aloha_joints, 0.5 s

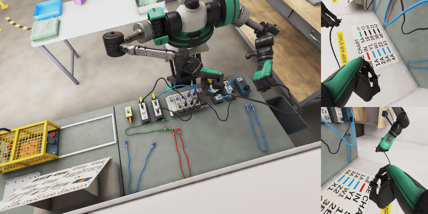R joints 124 54 -105 113 91 -32 -50, 548 -73 409, 84 4 -54, -8 100 -6, 3, tips 17 33 107, 19 57 107, 7 46 62, -10 43 56, -22 42 51. L joints 47 53 -31 125 40 -68 -36, 551 210 330, 75 40 -52, -43 90 7, 2, tips 18 -34 106, 18 -57 108, 6 -45 63, -10 -43 56, -22 -42 51. Torso joints 314. Base. Camera 829 -337 992, -46 3 -89, 25 96 -9
[0.820, 0.932, -0.538, 2.177, 0.695, -1.190, -0.627, 0.02, 0.018, -0.034, 0.106, 0.018, -0.057, 0.108, 0.006, -0.045, 0.063, -0.010, -0.043, 0.056, -0.022, -0.042, 0.051, 2.168, 0.946, -1.837, 1.970, 1.591, -0.562, -0.872, 0.03, 0.017, 0.033, 0.107, 0.019, 0.057, 0.107, 0.007, 0.046, 0.062, -0.010, 0.043, 0.056, -0.022, 0.042, 0.051, 0.314, 0.000, 0.000, 0.000]

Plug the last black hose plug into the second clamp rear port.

[0.658, 1.098, -0.437, 2.238, 0.820, -0.810, -0.805, 0.00, 0.020, -0.050, 0.097, 0.022, -0.040, 0.097, 0.006, -0.045, 0.063, -0.011, -0.043, 0.056, -0.022, -0.042, 0.050, 2.085, 1.062, -1.839, 2.078, 1.327, -0.311, -0.853, 0.00, 0.018, 0.039, 0.105, 0.020, 0.050, 0.103, 0.007, 0.045, 0.062, -0.010, 0.043, 0.056, -0.022, 0.042, 0.051, 0.314, 0.000, 0.000, 0.000]
